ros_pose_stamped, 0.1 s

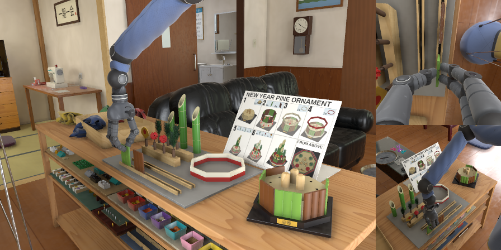R 589 63 97, 0 0 -100, -100 5 0, 2, tips 0 -13 176, 15 11 178, -15 11 178. Camera -20 -967 476, 66 71 -25, 73 -69 -4
pose: {position: {x: 0.5891, y: 0.0625, z: 0.0973}, orientation: {x: -0.688, y: 0.726, z: 0.000, w: 0.003}}
gripper: {position: 0.0016}
thumb: {thumb_x: 0.0000, thumb_y: -0.0133, thumb_z: 0.1760}
index: {index_x: 0.0152, index_y: 0.0108, index_z: 0.1777}
middle: {middle_x: -0.0152, middle_y: 0.0108, middle_z: 0.1780}

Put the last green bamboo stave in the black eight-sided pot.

pose: {position: {x: 0.5894, y: 0.0623, z: 0.1086}, orientation: {x: -0.687, y: 0.726, z: 0.000, w: 0.003}}
gripper: {position: 0.0000}
thumb: {thumb_x: 0.0000, thumb_y: 0.0009, thumb_z: 0.1696}
index: {index_x: 0.0152, index_y: 0.0004, index_z: 0.1732}
middle: {middle_x: -0.0152, middle_y: -0.0001, middle_z: 0.1733}
